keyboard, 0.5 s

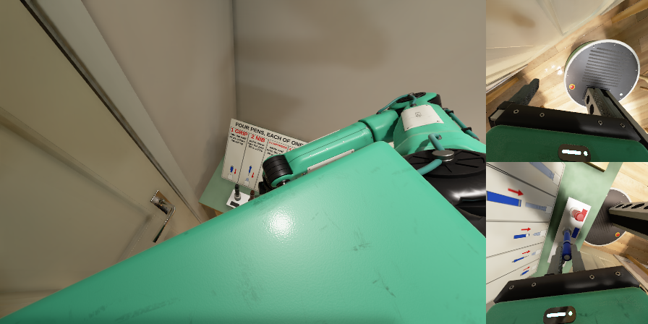R 97 702 254, 0 100 0, 13 0 -99, 17. L -295 968 -122, 0 100 0, 90 0 43, 110. Base. Head -26 60. Camera 1674, 0 87 50, 100 0 0

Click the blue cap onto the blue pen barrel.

R> f6 s1 x17
